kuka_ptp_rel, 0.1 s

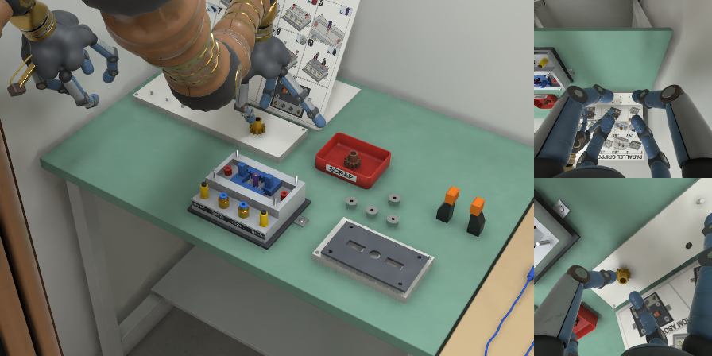R joints -35 36 4 49 -2 -85 18, 676 144 77, 0 1 -100, 97 23 0, 38, tips 0 -29 179, 146 0 157, 0 29 179, -146 0 158. L joints 9 -37 3 144 3 -79 -48, 380 304 221, 46 6 -88, -72 61 -33, 50, tips 0 35 179, 35 0 179, 0 -35 179, -34 0 179. Torso joints 645. Base. Camera -348 -800 1102, 56 50 -66, 67 -74 0

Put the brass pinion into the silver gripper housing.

R: PTP_REL {A1 0.04, A2 0.20, A3 -0.02, A4 -1.17, A5 0.00, A6 0.97, A7 0.02}
R: GRIP(38.0)
L: GRIP(49.1)
